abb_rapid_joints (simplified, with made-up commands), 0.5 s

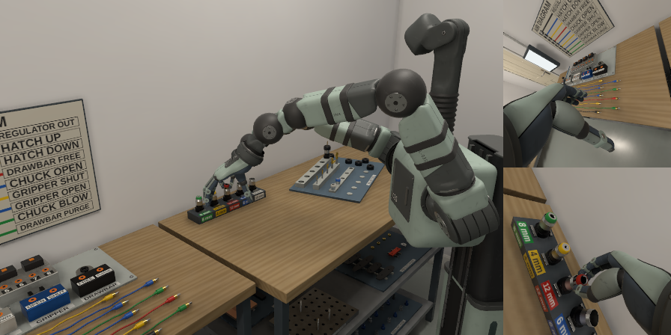R joints 114 13 -44 65 -31 -8 23, 616 -505 951, 0 0 -100, 91 -42 0, 14, tips 13 25 105, 20 52 106, 5 51 104, -9 36 47. L joints 154 1 32 91 32 -26 0, 570 72 1155, 0 0 -100, -100 0 0, 81, tips 13 10 103, 18 -89 104, 3 -89 105, -11 -90 102. Torso joints 740. Base. Camera 508 998 1579, 1 -94 -35, -100 0 -3
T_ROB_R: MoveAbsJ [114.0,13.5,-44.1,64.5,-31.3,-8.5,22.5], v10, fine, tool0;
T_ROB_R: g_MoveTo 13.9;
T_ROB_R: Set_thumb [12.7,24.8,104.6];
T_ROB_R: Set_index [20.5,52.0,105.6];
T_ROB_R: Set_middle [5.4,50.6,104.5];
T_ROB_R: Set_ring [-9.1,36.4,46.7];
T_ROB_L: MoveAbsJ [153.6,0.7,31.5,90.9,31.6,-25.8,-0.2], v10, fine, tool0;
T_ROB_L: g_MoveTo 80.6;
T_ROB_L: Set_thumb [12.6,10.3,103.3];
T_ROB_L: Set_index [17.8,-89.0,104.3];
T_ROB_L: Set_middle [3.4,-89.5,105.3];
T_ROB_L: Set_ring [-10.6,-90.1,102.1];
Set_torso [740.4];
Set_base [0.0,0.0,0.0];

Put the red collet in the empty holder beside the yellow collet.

T_ROB_R: MoveAbsJ [113.8,13.5,-44.0,64.4,-31.4,-8.6,22.5], v10, fine, tool0;
T_ROB_R: g_MoveTo 19.6;
T_ROB_R: Set_thumb [12.6,21.0,104.8];
T_ROB_R: Set_index [21.0,54.8,105.8];
T_ROB_R: Set_middle [5.3,54.0,104.7];
T_ROB_R: Set_ring [-9.1,36.4,46.6];
T_ROB_L: MoveAbsJ [153.5,0.7,31.5,90.8,31.6,-25.8,-0.2], v10, fine, tool0;
Set_base [-0.1,-0.1,0.0];
